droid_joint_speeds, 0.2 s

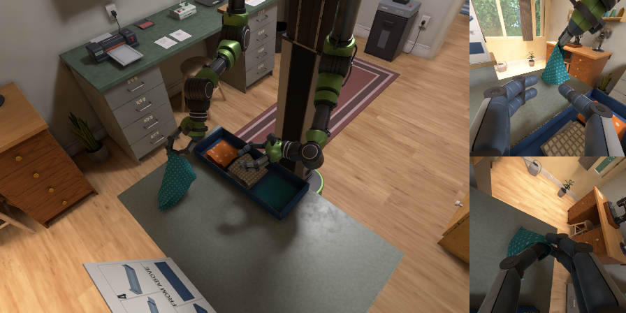R joints -27 6 91 7 -62 73, 614 6 226, 78 -21 -59, 23 -78 58, 0, tips 0 -6 146, 12 5 147, -12 3 148. L joints 28 -15 85 76 -97 -18, 445 179 189, 82 -54 -18, -55 -83 -3, 32, tips 0 25 146, 12 -23 147, -12 -24 146. Torso joints 839. Base. Camera 848 657 950, -39 -51 -77, -74 67 -7

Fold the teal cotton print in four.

[-0.12, -0.04, -0.04, -0.19, 0.38, 0.43, 1.00, 0.000, 0.000, 0.000, 0.000, 0.000, 0.000, 0.000, 0.000, 0.000, 0.00, 0.00, 0.00, 0.00, 0.00, 0.00, 0.75, 0.000, 0.000, 0.000, 0.000, 0.000, 0.000, 0.000, 0.000, 0.000, 0.000, 0.000, 0.000, 0.00]
